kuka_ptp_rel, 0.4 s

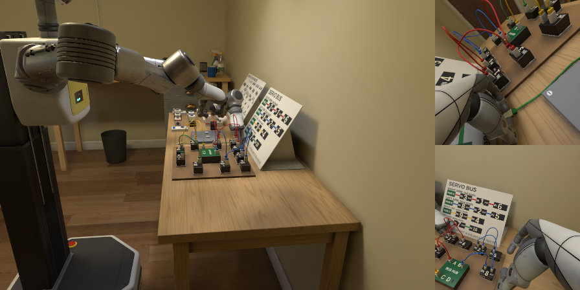R joints 80 76 -85 133 48 -47 103, 599 -153 1010, 0 42 -91, 100 0 0, 16, tips 16 28 123, 17 74 124, 6 47 80, -11 43 71. L joints 76 35 -136 32 13 63 56, 760 247 762, 10 0 -100, 6 100 1, 2, tips 18 -37 121, 20 -64 121, 7 -46 79, -11 -43 70. Torso joints 679. Base. Camera 488 -1171 1285, 12 93 -35, 99 -12 1

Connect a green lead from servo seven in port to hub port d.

R: PTP_REL {A1 0.01, A2 -0.07, A3 -0.02, A4 -0.11, A5 0.05, A6 0.02, A7 -0.05}
R: GRIP(15.7)
L: PTP_REL {A1 -0.55, A2 -0.61, A3 -0.25, A4 -1.54, A5 0.37, A6 0.77, A7 0.06}
L: GRIP(0.0)
L: SET_thumb({thumb_x 2.4, thumb_y -22.9, thumb_z -8.0})
L: SET_index({index_x 4.0, index_y 22.1, index_z -10.0})
L: SET_middle({middle_x 0.1, middle_y 0.2, middle_z -4.9})
L: SET_ring({ring_x 0.0, ring_y 0.1, ring_z -3.7})
